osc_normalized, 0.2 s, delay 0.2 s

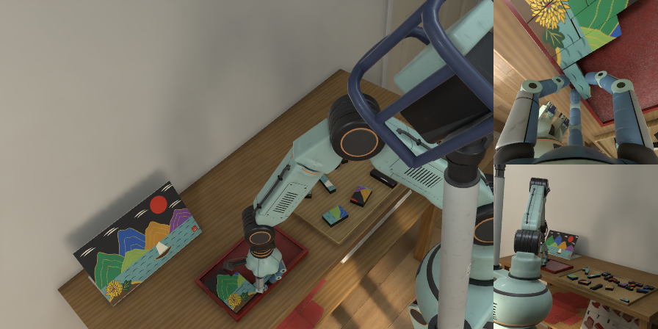R 338 352 35, 2 2 -100, 49 -87 -1, 24, tips 0 -19 146, 22 13 147, -14 7 146. Base. Camera -226 748 1221, 56 -40 -73, -69 -71 -13

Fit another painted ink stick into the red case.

[0.000, 0.000, 0.000, 0.000, 0.000, 0.000, 0.37, 0.000, -0.040, 0.006, 0.031, 0.019, 0.006, -0.056, 0.029, 0.008, 0.000, 0.000, 0.000]
